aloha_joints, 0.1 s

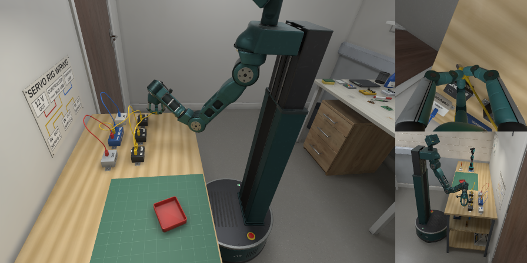R joints 16 27 103 -49 -96 -132, 495 -243 63, 7 -26 -96, -9 96 -27, 3, tips 0 -3 146, 11 6 150, -11 6 150. Torso joints 536. Base. Camera 324 857 701, -6 -82 -57, -100 3 6
[0.285, 0.474, 1.806, -0.860, -1.683, -2.310, 0.02, 0.000, -0.003, 0.146, 0.011, 0.006, 0.150, -0.011, 0.006, 0.150, 0.536, 0.000, 0.000, 0.000]

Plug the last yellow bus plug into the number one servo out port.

[0.364, 0.664, 1.611, -0.691, -1.836, -2.361, 0.19, 0.000, 0.009, 0.138, -0.028, -0.012, 0.112, 0.027, -0.011, 0.115, 0.536, 0.000, 0.000, 0.000]
